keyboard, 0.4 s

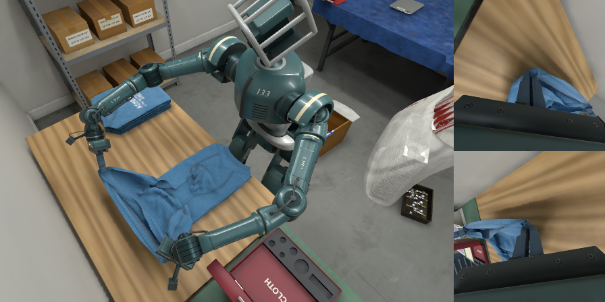R -480 927 614, 12 78 -62, -59 56 59, 4. L -185 932 282, -42 89 18, -82 -46 34, 2. Base. Camera 1871, 0 80 60, 100 0 0

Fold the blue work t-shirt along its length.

R> a5 r1 w3 l1 z2 L> d1 r1 s6 q1 j1 x2
